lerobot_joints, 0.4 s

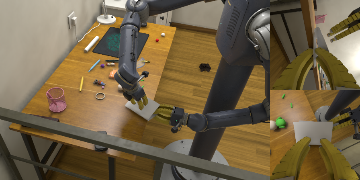R joints 77 -4 -111 78 129 -102 73, 450 78 70, -29 -26 -92, -66 75 0, 28. L joints -31 -7 -6 104 -67 26 -49, 380 65 1, 93 -36 -4, 4 -1 100, 1. Camera 564 940 953, -7 -73 -68, -100 5 5
{"right_j1.pos": 77.1, "right_j2.pos": -4.3, "right_j3.pos": -111.3, "right_j4.pos": 77.6, "right_j5.pos": 128.7, "right_j6.pos": -102.1, "right_j7.pos": 72.5, "right_grip.pos": 25, "left_j1.pos": -31.1, "left_j2.pos": -7.1, "left_j3.pos": -5.9, "left_j4.pos": 103.6, "left_j5.pos": -66.8, "left_j6.pos": 25.9, "left_j7.pos": -48.5, "left_grip.pos": 1}

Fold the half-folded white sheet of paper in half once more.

{"right_j1.pos": 77.3, "right_j2.pos": -7.6, "right_j3.pos": -112.4, "right_j4.pos": 76.3, "right_j5.pos": 131.9, "right_j6.pos": -103.9, "right_j7.pos": 73.7, "right_grip.pos": 23, "left_j1.pos": -31.1, "left_j2.pos": -7.1, "left_j3.pos": -5.9, "left_j4.pos": 103.6, "left_j5.pos": -66.8, "left_j6.pos": 25.9, "left_j7.pos": -48.5, "left_grip.pos": 1}
